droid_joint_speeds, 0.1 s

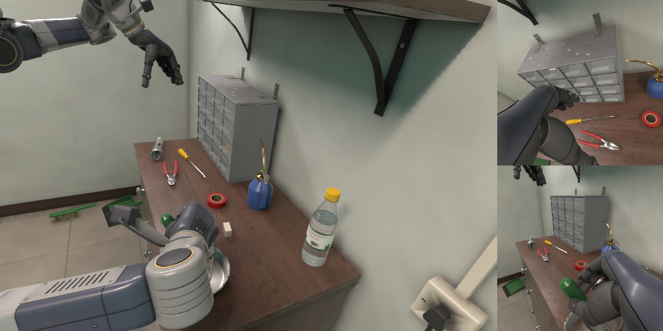R joints 82 41 -61 85 104 -94 -34, 407 -268 156, -20 66 -72, 77 57 30, 15, tips 15 32 124, 20 63 125, 3 61 125, -12 55 120, -27 58 109. L joints 35 102 -63 108 72 -108 100, 465 111 351, 6 -20 -98, -87 -49 5, 96, tips 15 12 123, 21 -106 124, 4 -106 125, -13 -107 122, -28 -104 102. Torso joints 605. Camera 326 -677 538, 43 76 -49, 89 -43 11

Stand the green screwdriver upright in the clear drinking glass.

[-0.01, -0.03, -0.01, -0.06, -0.03, 0.00, -0.07, 1.00, 0.000, 0.000, 0.000, 0.000, 0.000, 0.000, 0.000, 0.000, 0.000, 0.000, 0.000, 0.000, 0.000, 0.000, 0.000, 0.00, 0.00, 0.00, 0.00, 0.00, 0.00, 0.00, 0.00, 0.000, 0.000, 0.000, 0.000, 0.000, 0.000, 0.000, 0.000, 0.000, 0.000, 0.000, 0.000, 0.000, 0.000, 0.000, 0.000]
